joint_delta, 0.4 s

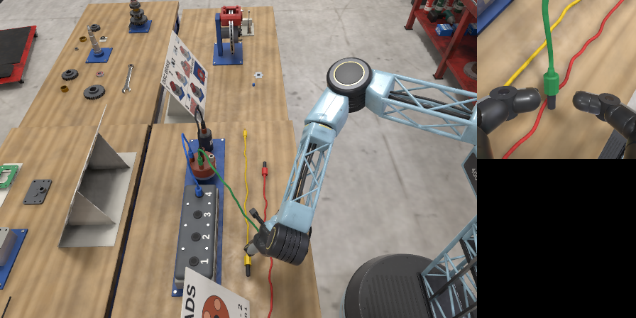R joints 37 92 70 108 62 -100 33, 699 -13 931, 16 -53 -83, -77 -59 23, 34, tips 0 -29 158, 30 123 158, 0 28 160, -30 124 157. Torso joints 710. Camera 721 516 1928, 6 -64 -77, -100 -6 -3

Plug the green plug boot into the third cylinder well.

R453484454400596523465501t500500500i500501499m500500500r500500500
